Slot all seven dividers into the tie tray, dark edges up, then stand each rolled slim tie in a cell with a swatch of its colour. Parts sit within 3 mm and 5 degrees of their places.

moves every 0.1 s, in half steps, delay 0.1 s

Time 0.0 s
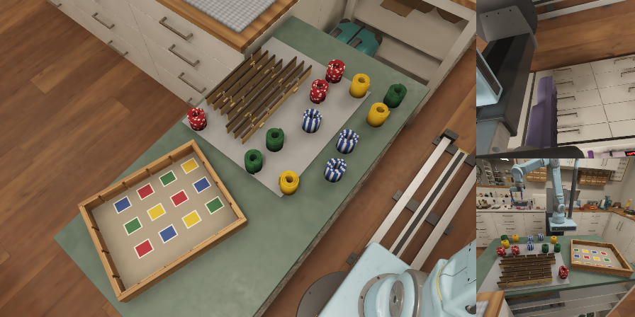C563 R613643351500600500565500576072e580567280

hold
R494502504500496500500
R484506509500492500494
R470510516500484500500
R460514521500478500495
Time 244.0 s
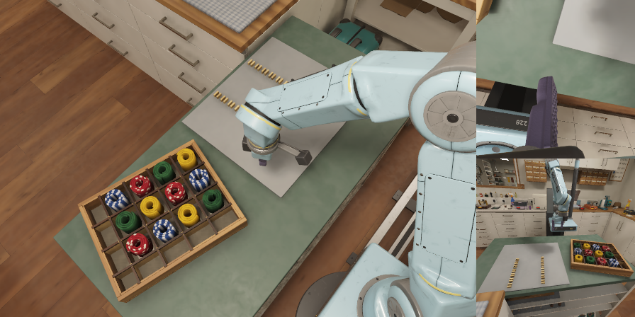C563 R505680341500600501522499598071e560578307

R530486516
R514492508
R504498501
hold
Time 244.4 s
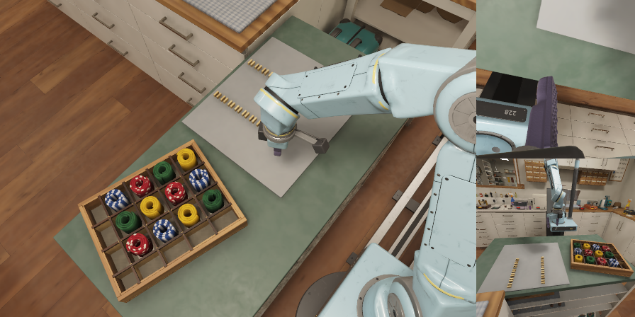C563 R510678344500600500521500598071e563577305

hold
hold
hold
hold
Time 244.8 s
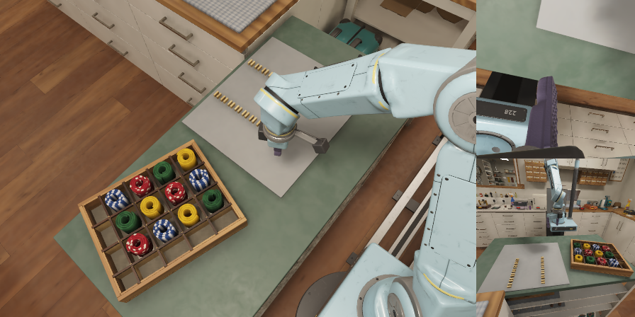C563 R510678344500600500522499598071e563577305

hold
hold
hold
hold
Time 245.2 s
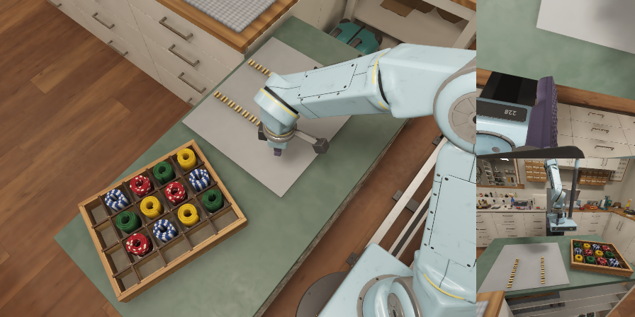C563 R510678344500600500522499598071e563577305

done
